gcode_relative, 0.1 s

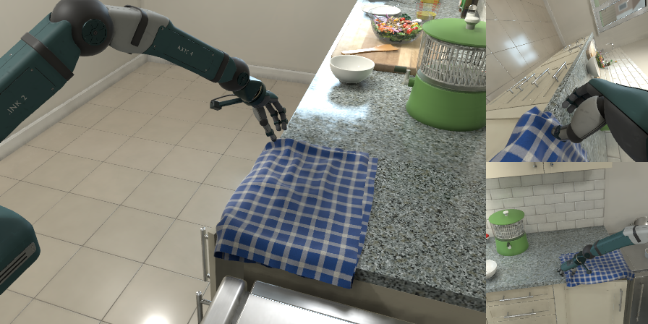R 689 -386 948, 1 -42 -91, 100 -5 3, 39, tips 15 20 124, 21 74 125, 4 74 125. Camera -310 -640 1523, 79 27 -55, 33 -94 1

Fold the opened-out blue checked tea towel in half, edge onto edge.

G91 G1 X0.0 Y-11.4 Z5.6 A-0.9 B0.5 C0.3 S39.1
